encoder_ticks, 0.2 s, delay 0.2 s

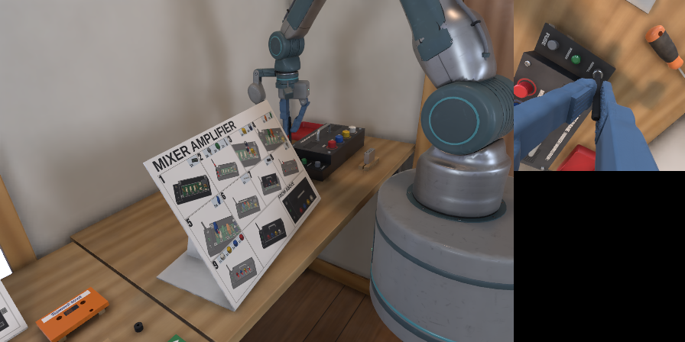R joints 16 26 111 0 43 56, 513 -140 935, 0 0 -100, 95 30 0, 6. Torso joints 160. Base. Camera -46 691 1282, 58 -69 -43, -78 -62 -7
2232,2347,3307,2048,2537,2689,6,160,0,0,2048

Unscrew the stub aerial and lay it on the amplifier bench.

2227,2343,3314,2046,2534,2156,0,160,0,0,2048
